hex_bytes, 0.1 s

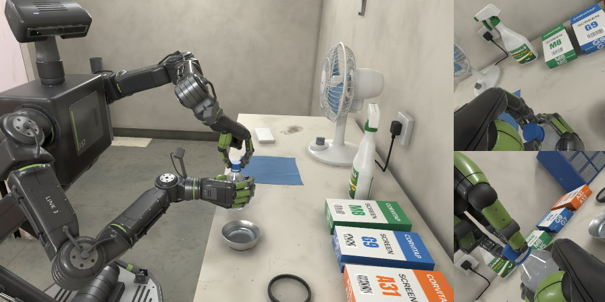R 63 468 829, 80 7 59, 60 -6 -80, 0, tips 17 42 118, 21 55 122, 4 55 122, -12 59 122, -27 65 109. L 25 402 801, 0 100 0, -96 0 -28, 18, tips 14 -31 123, 23 -64 125, 5 -65 125, -10 -43 56, -22 -42 51. Camera 540, 0 42 91, 100 -1 0

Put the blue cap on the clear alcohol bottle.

8008007FF800800800FFF8008008008008008008008008008008008008008008007FF7FC80180B7F09B2F78800800800800800800800800800800800800800800800
